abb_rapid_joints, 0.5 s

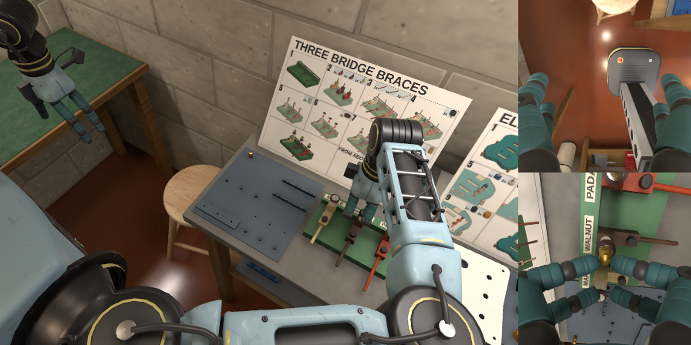R joints 78 61 -83 87 84 -86 -161, 514 -358 946, 0 0 -100, -99 -12 0, 9, tips 19 -12 109, 19 13 109, -19 13 109, -19 -12 109. L joints -7 127 13 140 -62 66 -39, 318 250 1047, 0 0 -100, 0 -100 0, 112, tips 19 66 131, 19 -66 131, -19 -66 131, -19 66 131. Torso joints 729. Base. Camera 93 -344 1553, 51 29 -81, 52 -86 2
T_ROB_R: MoveAbsJ [78.1,60.9,-82.7,86.6,84.2,-86.3,-161.1], vmax, fine, tool0;
T_ROB_R: g_MoveTo 8.7;
T_ROB_R: Set_thumb [18.6,-12.3,109.3];
T_ROB_R: Set_index [18.6,12.6,109.3];
T_ROB_R: Set_middle [-18.6,12.7,109.2];
T_ROB_R: Set_ring [-18.6,-12.5,109.3];
T_ROB_L: MoveAbsJ [-6.7,126.6,13.0,140.3,-61.9,65.6,-39.4], vmax, fine, tool0;
T_ROB_L: g_MoveTo 111.7;
T_ROB_L: Set_thumb [18.6,66.1,131.0];
T_ROB_L: Set_index [18.6,-66.1,131.0];
T_ROB_L: Set_middle [-18.6,-66.1,131.0];
T_ROB_L: Set_ring [-18.6,66.1,131.0];
Set_torso [729.1];
Set_base [0.0,0.0,0.0];

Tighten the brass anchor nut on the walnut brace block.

T_ROB_R: MoveAbsJ [78.1,60.8,-82.7,86.3,84.2,-86.4,-161.2], vmax, fine, tool0;
T_ROB_R: g_MoveTo 0.0;
T_ROB_R: Set_thumb [18.6,-7.3,109.3];
T_ROB_R: Set_index [18.6,7.6,109.3];
T_ROB_R: Set_middle [-18.6,5.9,109.3];
T_ROB_R: Set_ring [-18.6,-5.5,109.3];
T_ROB_L: MoveAbsJ [-6.9,126.7,13.2,140.2,-61.8,65.5,-39.4], vmax, fine, tool0;
Set_base [0.0,-0.1,0.0];
